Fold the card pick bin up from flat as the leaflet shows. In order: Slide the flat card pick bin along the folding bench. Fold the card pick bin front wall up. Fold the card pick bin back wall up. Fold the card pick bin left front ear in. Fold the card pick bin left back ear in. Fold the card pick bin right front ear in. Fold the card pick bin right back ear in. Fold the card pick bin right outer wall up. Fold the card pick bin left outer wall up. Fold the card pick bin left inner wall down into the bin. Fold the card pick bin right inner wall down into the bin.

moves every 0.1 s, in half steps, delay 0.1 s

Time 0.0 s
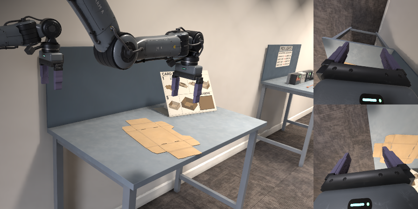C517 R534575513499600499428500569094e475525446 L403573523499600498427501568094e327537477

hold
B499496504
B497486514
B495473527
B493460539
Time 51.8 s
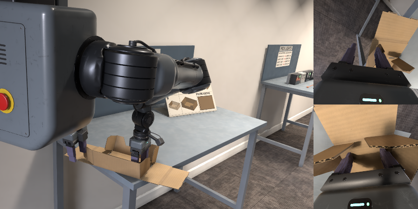C517 R496652516501600500462500407080e531542463 L435641513505599516537483592056e367539521

L565500485496500500500
L568500477492500503461e572502500
L560500478490500503500e568498497
L551496489492502503500e552500494
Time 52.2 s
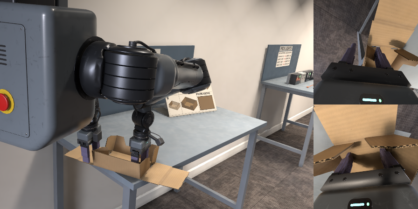C517 R496652516501600500462500407080e531542463 L449640511503599513536487592056e380540522

L537492504492502503500
L523494512492500503500
L511498509494500503500
L504502502498500500500
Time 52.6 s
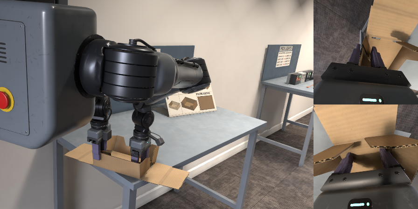C517 R496652516501600500462500407080e531542463 L456639512501600507537493593025e389540521

L500502498500500500497
L500500500500500500495
L500500500
hold
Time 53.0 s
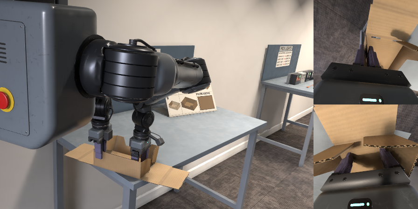C517 R496652516501600500462500407080e531542463 L457639512501600506537494593014e389540521

hold
L488500497506500497540
L474500497510500495540
L457500497510500497540
L446498500506500497540
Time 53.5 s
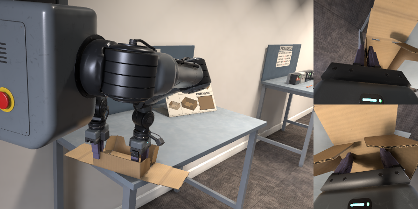C517 R496652516501600500462500407080e531542463 L453639511503599511537489592014e386540521

L435496511502500500539
L430496522502500500500e432486501
L440518506515500494500e441502498
L454542485529500489500e459528496
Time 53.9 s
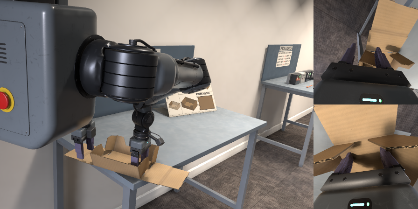C517 R496652516501600500462500407080e531542463 L440638515505599515536484592056e373538522

L463556476533502486500e471546491
L470558481535500484500e473552489
L477556490535500484500e478550486
L483556496535500486500e482546486
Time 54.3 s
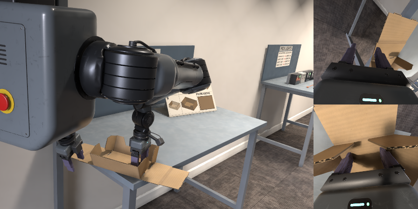C517 R496652516501600500462500407080e531542463 L432650510515591539534458584056e366546520

L488550499531500489500e501530492
L490544501527500489500e543508503
L496534517523500490500e559500508
L509518545515500492500e535494506
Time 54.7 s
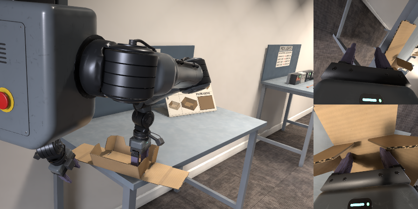C517 R496652516501600500462500407080e531542463 L429661510522578558529438573056e367553519

L516498555e494494501
L514472533502502500500e466492500
L508456503500500498500
L519448490495500494500
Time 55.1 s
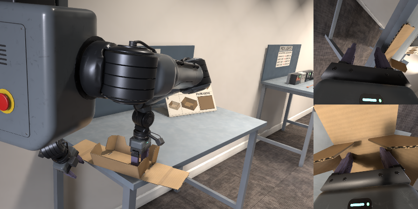C517 R496652516501600500462500407080e531542463 L431658518524575562528434570056e368552519

L531452487493500495500
L538462482491500495500
L542470481489502493500
L540482484491502495500
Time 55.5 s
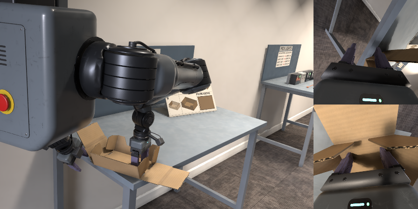C517 R496652516501600500462500408080e531542463 L438649515527577558525437573056e358554517

L535490488494500497500e507522493
L525496491
L508502497
L481508506500502502500
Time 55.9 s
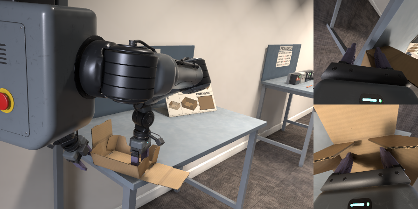C517 R497652516501600500462500408080e531542463 L443647513528579555524439576056e358558515

L459514514501502506500
L453518511501500508500
L455514497501500508500
L455506471493500513500e475512489
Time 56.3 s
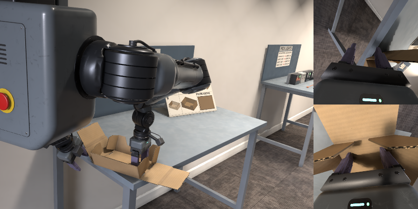C517 R496652516501600500462500408080e531542463 L435650516525579555527439575056e355555516

R499502494500498500476 L465494457487500513524e467534477
R499484494 L486476467485500510500e482542480
R500464498500500500500 L504462483485500508500e514524497
R504452504 L513454495485500508500e542496514
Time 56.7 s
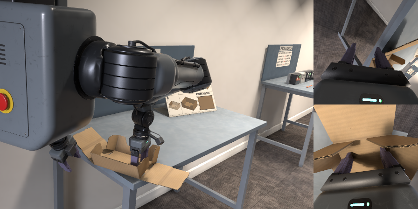C517 R496650515501600500462500407080e531541463 L430646509519586548532449580061e350560512

R504446504 L518450498483500508500e555466528
R502434500 L524436501475500513500e567428539
R503418494 L535424508469498515500e573394542
R513426470506500497500 L549426529469498515500e570382533
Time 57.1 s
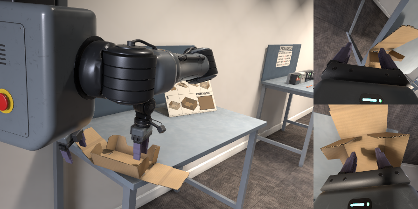C517 R497636515501600500462500407056e535533462 L435633508513593533535464587080e360553518

R520448440512502495500 L561440542469500513500e568390519
R522470419515500492500 L575464546471500511500e583410509
R523488413517500492500 L586488549475500511500e597444500
R523504413521500492500 L588506553479500508500e598484494
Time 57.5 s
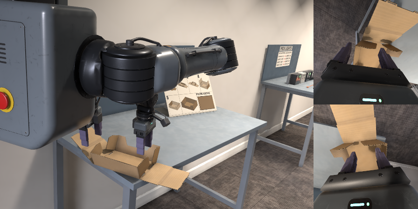C517 R501626502506599510462511408056e546525453 L449623518503599512537487592080e376530522

R521522413523500489500 L584524551483500506500
R514540422527500489500 L558556538488500505500
R511560430529500489500 L530586521494500503500
R513570448529500489500 L511600507498500500500
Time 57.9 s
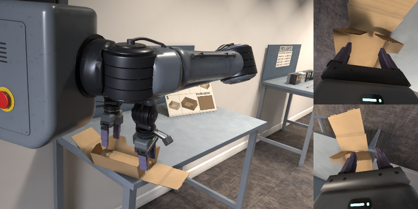C517 R505631484514595529464532412056e556528443 L465632528498600500537500593080e396531520

R517576470529500489500 L502600502
R518570484527500489500 L500568500
R517560490523500490500e515554466 L498532500
R513554495519498492500 L498514502
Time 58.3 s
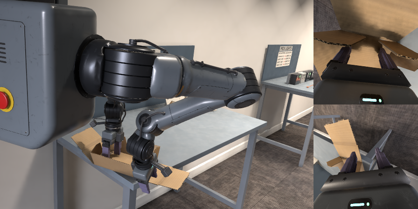C517 R508647477521586547467552421056e559542437 L466649528498600500537501593080e402543517

R510536497513500495500 L500512500
R506512503 L500512500
L500514500
R502500502
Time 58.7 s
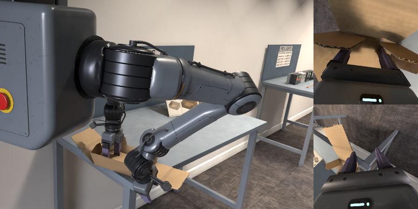C517 R510653477524581554469559425056e559546436 L466650528498600500537501593080e402545517

hold
hold
R498520502506500497500e489514511
R496542502510504495500e473530527
R492550503512504495500e467538530
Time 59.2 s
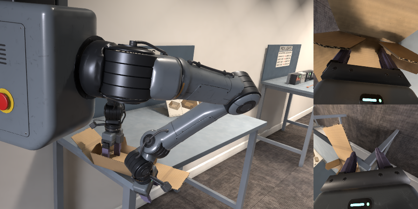C517 R510655477525580555469560426056e558547437 L466650528498600500537501593080e402545517

R501540514510502497500e483540506
R520524536508502497500e503526488
R527498547e515510474
R512470533e525496467
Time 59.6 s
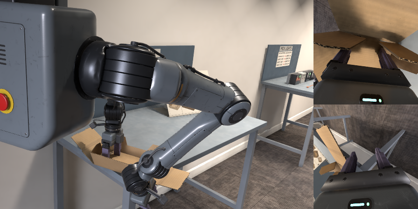C517 R511663481529575560469566432056e555555438 L466650528498600500537501593080e402545517

R497454512e526492465
R481450510501500506500e522496465
R469456513501500510500e518506464
R462464516499498512500e510522465
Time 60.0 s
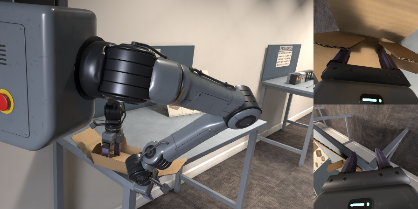C517 R511655486528575560468566432055e560554431 L466650529498600500537501593081e402545517

R460472518497498510500e503532472
R462480518497500508500e494534485
R467488516499500506500e489528495
R477494511e490518503
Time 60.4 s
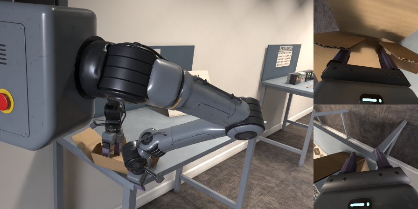C517 R503649489522578559464562431055e561560424 L466650529498600500536501593081e402545517

R494500503e498504502
R515506492498498500500e510484497
R534510480498498496500e515472492
R539514474497500494500e513474493
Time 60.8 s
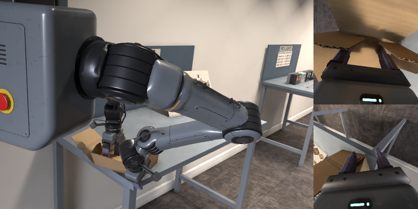C517 R503649489521579558463561430056e561561424 L466650529498600500536501593081e402545517

R529514467493500495500
R511506451487500495500
R500500446486500498500
R499498468490500499500
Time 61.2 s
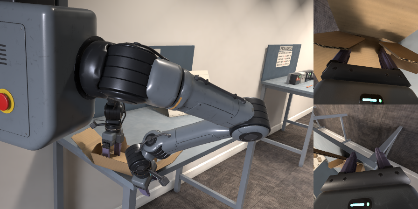C517 R508651482524581554466559427056e563560419 L466650529498600500537501593081e402545517

hold
hold
hold
hold
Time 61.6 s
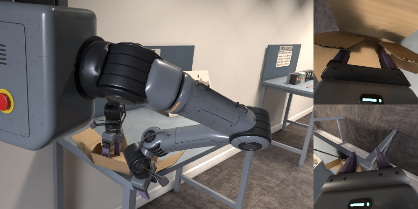C517 R508651478525583550466556424056e564563416 L466650529498600500537501593081e402545517

hold
R500502496
hold
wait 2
R510492495502512518510 L500470498500504496513
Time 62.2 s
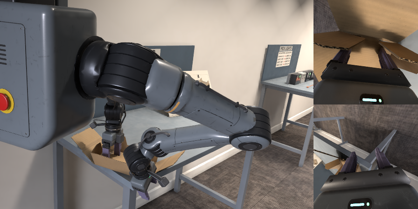C517 R508651478525583550466556424056e564563416 L466650529498600500537501593081e402545517

R521484490502524536500 L500426500497504494500
R527478489500526540500 L502400504497502492500
R525478493500526542500 L495402509495502492500
R521480492500528542500 L464430520495502488500
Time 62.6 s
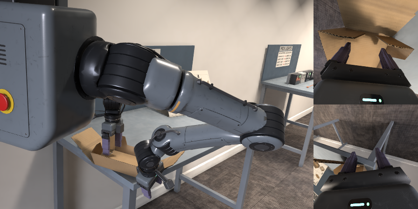C517 R512649476514586548445547431056e568558406 L466637529502600499538500592093e396538519

R521480492500528542500 L441466528492502485500e405478514
R521480494498528542500e512464444 L452502519
R528480495496526541500e509464451 L485520506498500496500
R536482498494526539500e507468457 L506524499
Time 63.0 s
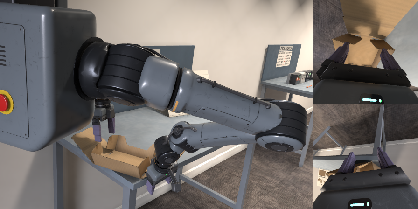C517 R516645474495588547420525446066e572550392 L456627534510599495539501592094e381532522

R536486498492526541500 L502518500500500500488
R535486504490526541500 L500512500
R539486506486524542500 L502516498500500500475
R541486506484524540500 L504518496
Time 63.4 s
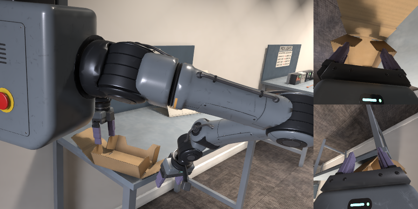C517 R524641474478586545407495463066e573544383 L457630534511599495539500592093e381534522

R543486506484524540500 L505520493498500502464
R543488507484524542500 L507518493
R543486511484524540500 L507516493500500500478
R540492516482522540500 L506516495
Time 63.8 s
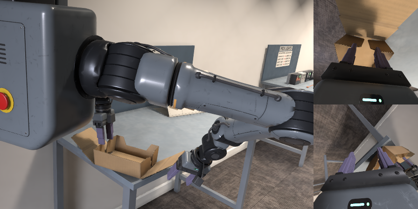C517 R533639475459581541409463483066e573542381 L459632533511599494539501592052e383535522

R535500524480520538500 L506514495500500500484
R528514537476518537500 L504516496
R521524550472516537500 L504514498
R514530557470516535500 L500512498
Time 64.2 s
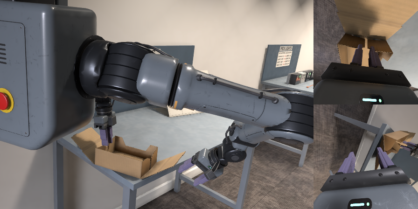C517 R541639480442573537423436505066e573546389 L460634532511599495539500592022e384537522

R512528555471514531500
R510518535482508520500
hold
hold
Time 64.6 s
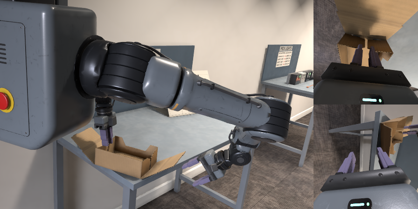C517 R543644491429564530441423525066e569554408 L460635532511599494539501592022e384537522

hold
R479490512e502492502
R457480527500500498500
R451464529499500494500
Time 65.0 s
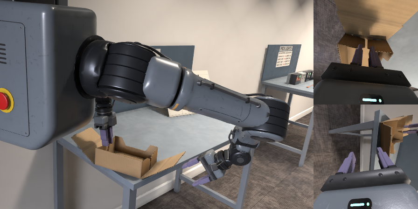C517 R541643492429564530441423526066e569553408 L460635532511599495539501592022e384537522

R456452523497500492500
R454446523495500490500
R445448530495500488500
R439456533495500487500
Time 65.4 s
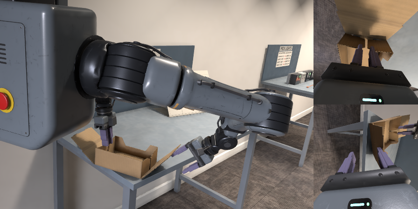C517 R531634498433569528437427527066e570550409 L460635532511599495539501592022e384537522

R437466531495500487500
R435476531495500488500e490490541
R435488531495500488500e485492548
R441506530497500490500e481504548
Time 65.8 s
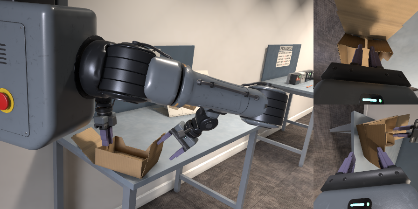C517 R517626505440576525430435531066e568547416 L460635532511599495539501592022e384537522

R446520526497500492500
R456534519495500492500
R461538514497500490500
R469536511501504490500
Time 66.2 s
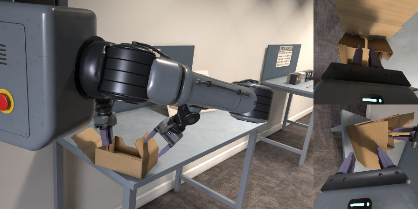C517 R506629511446581523426441532066e564549426 L460635532511599494539501592022e384537522

R477530511504506485500
R483522512506508477500
R489516511507510471500
R497514510509510467500
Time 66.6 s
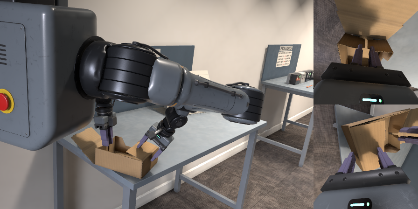C517 R501636514457586527421449534066e561552431 L460635532512599494539501592022e384537522

R499516510509510467494
R503520510509508467500e481496532
R505522508508508465488e478496535
R507524509510508465500
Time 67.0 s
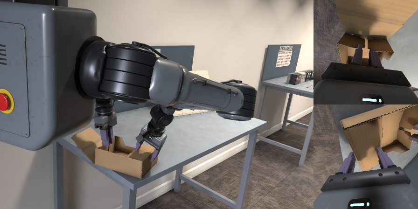C517 R501639516481592535413468538066e558551436 L460635532512599494539501592022e384537522

R509526509511506467486
R511532507507504467500
R511534507507502467490
R519530506507500467492
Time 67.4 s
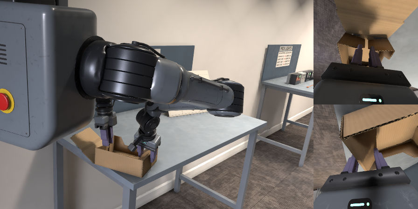C517 R503643518507591541409488540047e552553443 L460635533511599494539501592023e384537522

R518526502505500469484
R518518498501500476500
R517508494496500482461e480498518
R515500494495500488500
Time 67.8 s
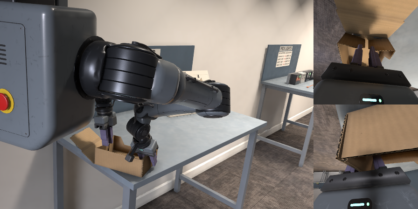C517 R507648519526586544409507540039e545556449 L460635533511599494539501592022e384537522

R510494495
R506492495
R504492498500502498500
hold
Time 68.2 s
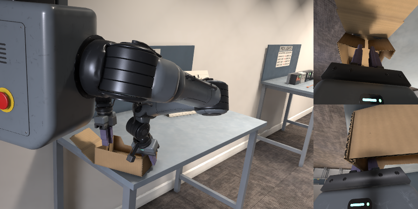C517 R509647518529586543408511539016e545554450 L460635533511599495539501592023e384537522

hold
hold
R506510499500504500506
R504518500503504506500
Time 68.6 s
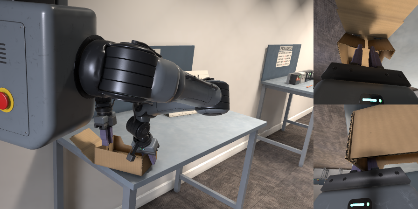C517 R509646518528586543408511539015e545554449 L460635533511599495539500592023e384537522

R504524500502504504500
R502526500500504502500
R502532500500502502500
R502538500502502502500
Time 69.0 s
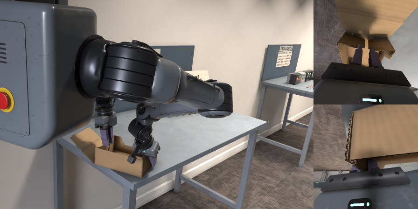C517 R509649518524586544408505539016e547555447 L460635533512599495539500592023e385537522

R502536500
hold
R504532500
hold
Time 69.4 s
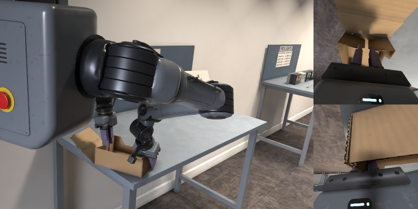C517 R508650518522587544408503540015e547556446 L460635533512599494539501592023e384537522

R504530500504502496490 L496508498500500502517
R502522500506502497500 L490492501
R502514500506502499500 L484472504500496502540
R502512500 L471450511496476498540
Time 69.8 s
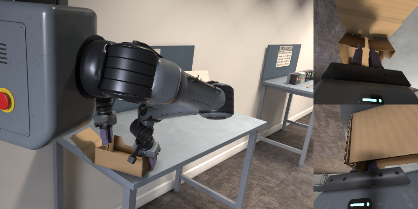C517 R508650518521587544408502540015e547556446 L459633533510599494539501592023e384536522

L458438523489452493540
L437448531485442492531
L423462532481442490500
L415470531479444488500
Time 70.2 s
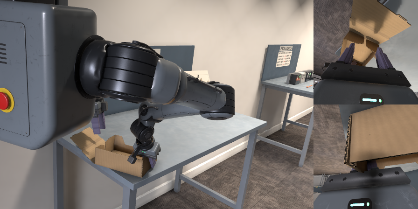C517 R508650518520588544408501540014e548556446 L448622539518598491505508600066e370533522

L413474531477444488500
L419484529472446487500
L428496526468450483500e422512470
L436506519466452482500
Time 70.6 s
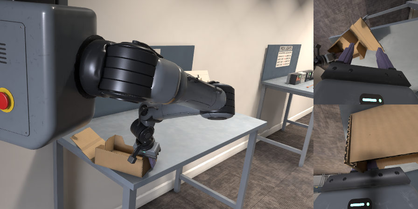C517 R508650518520588544408501540014e548556446 L429617546533593483466529589066e347535517

L439514515464454482500
L443522514464454482500
L449530515464454482500
L463554508462460482500
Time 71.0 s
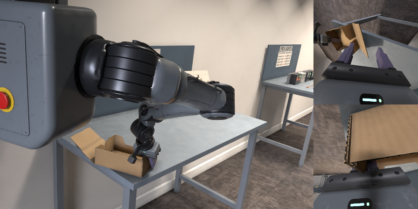C517 R508650518520588544408501540014e548556446 L416621550553581474444556561066e334540511

L480578500464466484500
L495594492468472487500
L501592492473478489500
L501560494483486494500
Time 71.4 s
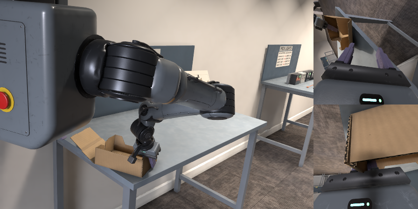C517 R508650518520588544408501540014e548555446 L412638550568566469440575529066e334551508

hold
hold
hold
L529490493e498496502
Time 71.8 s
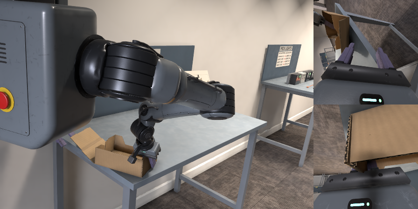C517 R508650518520588544408501540014e548555446 L412643549571564469440577523066e337556508

Re496502504 L555478486502500500500e500494504
L561460483502500502500
L550446483503500508500
L552444482505500512500
